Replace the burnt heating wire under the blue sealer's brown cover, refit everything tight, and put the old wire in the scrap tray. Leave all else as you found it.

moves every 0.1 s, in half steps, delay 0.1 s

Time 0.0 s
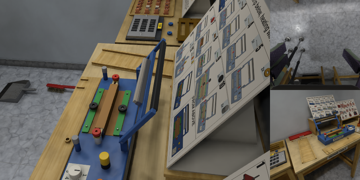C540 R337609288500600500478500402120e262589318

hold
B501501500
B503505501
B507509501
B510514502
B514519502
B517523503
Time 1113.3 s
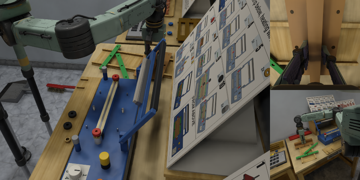C540 R513657484500600500595500469026e455593414

hold
hold
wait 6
R498486500e498486502
R498474502
R498466502
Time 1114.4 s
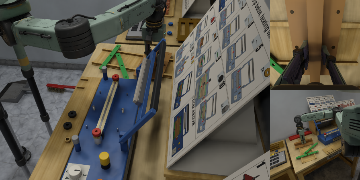C540 R513656484500600500595500469026e455592414

R500464498
R502460498
R502458500e496476507
R502454500
R498452500
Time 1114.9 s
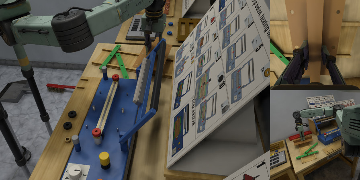C540 R513646484500600500595500469026e454587415

R492450498
R486454497500498500500
R476456497500496500500e483474494
R464460496500496500500
R452466494500496500500
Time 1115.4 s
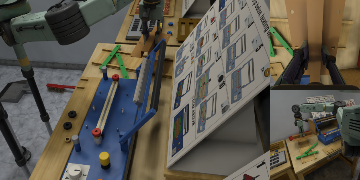C540 R509633483500600500596500471026e451581415

R445478490500496502500
R443486488500496502500e469488475
R443488488500496502500
R441490481500494502500
R441494473500494502500
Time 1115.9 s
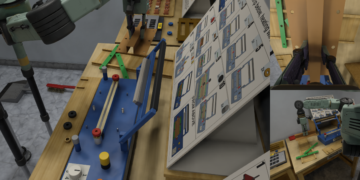C540 R495626481501600500597500474026e442577408

R449494462500494502500e450502465
R461494453
R476498443500496500500
R483500437500494500500e452518465
R486502433500494502500
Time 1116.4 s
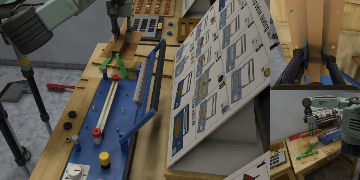C540 R483625469501600500598499479026e429579398

R488502432500494502500
R492502435e454518476
R492502435498496500500
R489500436498496500500
R488498436e446494484
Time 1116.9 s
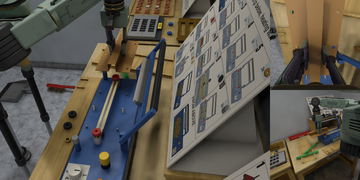C540 R480626451500600500599500484026e416585390

R489500436e439476491
R491502437
R493502437e459508491
R493500439
R491498441
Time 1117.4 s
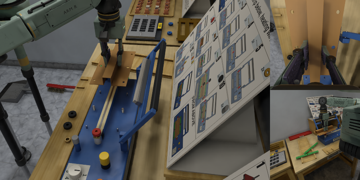C540 R477626434500600500599500485026e402585387

R490498443e462492498
R492500445e456474503
R491500447
R493500447e474502498
R495502448
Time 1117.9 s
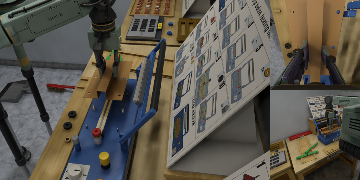C540 R474626418500600500599500485026e392584386

R494502452
R493506456
R495518466e484510497
R497528475
R499532487
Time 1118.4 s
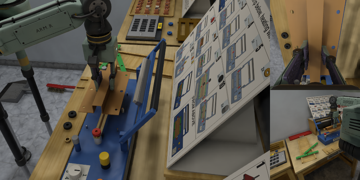C540 R473628405500600500599500485026e387587385

R498534498
R500534500
R500528500
R500516500
hold
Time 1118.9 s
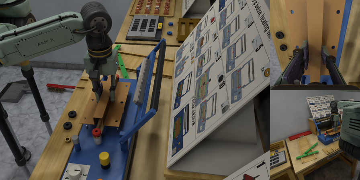C540 R473637404500600500599500485026e386592383

hold
hold
R502500500
R502502498
R502504498e500496502
R500504498
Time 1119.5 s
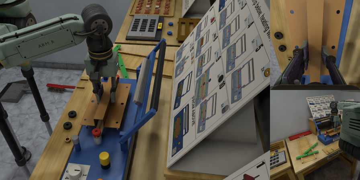C540 R473638404500600500599500485026e386593383

R500504498
R500504500
R500506500
R500506500
R500506500
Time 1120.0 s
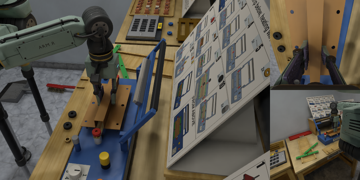C540 R473639403500600500599500485026e386593384

R500506500
R500508500
R500508500
R500506498
R500504498
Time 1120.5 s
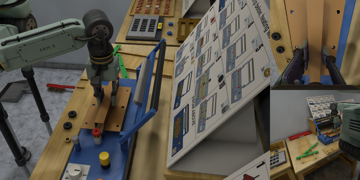C540 R473641403500600500599500485026e386594383

hold
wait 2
R500500502
R498500502
hold
R498502500
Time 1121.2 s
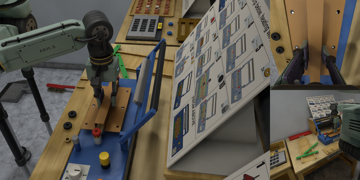C540 R473641403500600500599500485026e386594383

R498504500
R498506500
R500504500
R500504500
hold
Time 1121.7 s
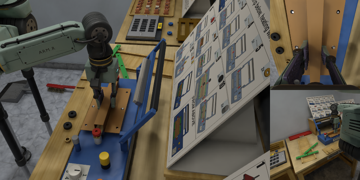C540 R473642403500600500599500485026e386595383

R502504500
R502504500
R500504500
R498504500
R500504498
